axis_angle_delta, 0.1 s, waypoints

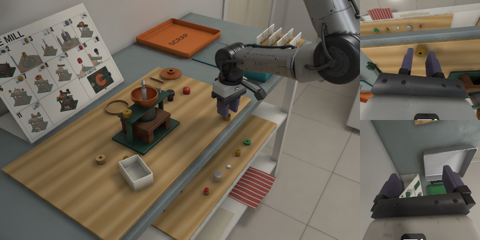R 583 -214 1226, 0 0 -100, 0 100 0, 94. L 5 180 901, 0 0 -100, 95 -31 0, 31. Base. Camera 829 525 1526, -68 -42 -60, -53 85 0

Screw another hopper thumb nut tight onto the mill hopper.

right position: 0.0 0.0 -0.1
left position: 0.0 0.0 -1.2
base: 0.0 0.0 0.0
